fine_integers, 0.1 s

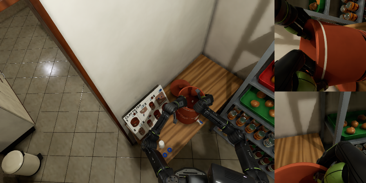R 670 -46 319, 57 14 -81, 25 -97 0, 2, tips 15 38 124, 21 55 125, 4 56 126, -13 53 122, -28 52 109. L 625 137 320, 57 13 -81, -23 97 0, 3, tips 17 -36 124, 21 -54 126, 6 -55 126, -12 -58 121, -28 -49 109. Base. Camera 21 265 1645, 47 13 -88, 4 -99 -13
67047,-4551,31877,-28961,-3608,-9348,246,1470,3804,12418,2142,5516,12511,387,5585,12553,-1267,5313,12176,-2798,5199,10914,62538,13715,32044,-2926,25054,917,321,1650,-3618,12397,2104,-5413,12623,554,-5465,12610,-1229,-5771,12082,-2802,-4910,10928,0,0,0

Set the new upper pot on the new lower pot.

66895,-4690,32273,-28953,-3554,-9373,0,2167,7100,10793,1972,3730,11685,468,4483,11961,-1216,4991,12043,-2790,5194,10915,62420,13720,32406,-2944,25036,940,31,1681,-6809,10887,1886,-3178,11536,501,-4263,12007,-1202,-5551,11952,-2794,-4907,10929,9,-11,-2
